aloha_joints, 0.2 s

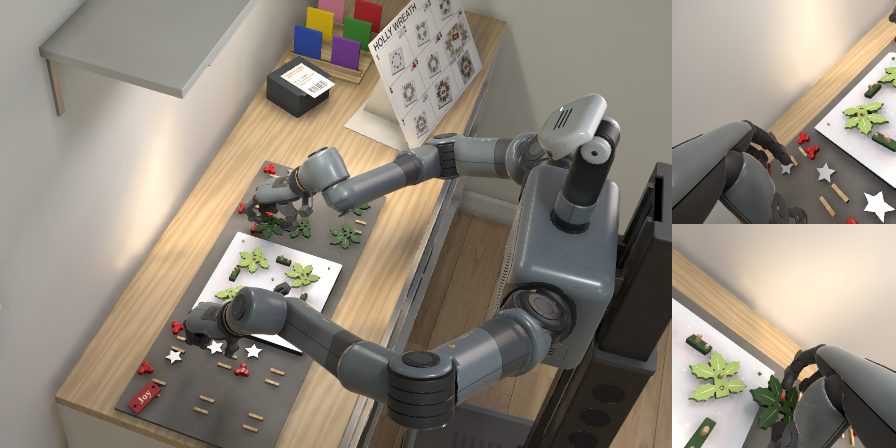R joints 42 36 -43 109 24 -92 63, 611 -98 65, 0 0 -100, 99 -12 0, 23, tips 17 19 108, 26 72 109, 6 45 64, -14 43 56. L joints 108 83 -123 116 69 -30 53, 613 248 98, 0 -1 -100, -97 25 0, 33, tips 17 -13 123, 27 -80 125, 6 -44 75, -13 -40 67. Torso joints 555. Base. Camera 242 1154 1486, 12 -67 -73, -96 -26 7
[1.888, 1.443, -2.142, 2.022, 1.207, -0.531, 0.931, 0.34, 0.017, -0.013, 0.123, 0.027, -0.080, 0.125, 0.006, -0.044, 0.075, -0.013, -0.040, 0.067, 0.737, 0.628, -0.757, 1.894, 0.417, -1.600, 1.098, 0.24, 0.017, 0.019, 0.108, 0.026, 0.072, 0.109, 0.006, 0.045, 0.064, -0.014, 0.043, 0.056, 0.555, 0.000, 0.000, 0.000]

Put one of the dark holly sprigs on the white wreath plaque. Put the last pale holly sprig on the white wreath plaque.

[1.863, 1.494, -2.132, 2.009, 1.206, -0.547, 0.910, 0.34, 0.017, -0.013, 0.123, 0.027, -0.080, 0.124, 0.006, -0.044, 0.075, -0.013, -0.040, 0.067, 0.858, 0.460, -0.836, 1.720, 0.358, -1.648, 1.201, 0.09, 0.019, 0.027, 0.106, 0.025, 0.064, 0.106, 0.006, 0.044, 0.064, -0.013, 0.043, 0.056, 0.556, 0.000, 0.000, -0.001]
